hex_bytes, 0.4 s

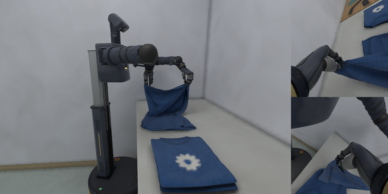R 4 185 1187, -1 100 9, -10 -9 99, 0, tips 16 40 124, 22 49 125, 7 48 126, -13 47 122, -27 49 109. L 332 184 1221, 5 100 -7, -55 9 83, 0, tips 15 -38 126, 21 -53 126, 7 -53 128, -13 -47 122, -28 -49 110. Base. Camera 447, 0 23 97, 100 2 0

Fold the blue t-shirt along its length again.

82973F7F17FC7EF8B1FFF8008008008008008008008008008008008008008008008FF6988207F88158C6FFF8008008008008008008008008008008008008008008008008008A3
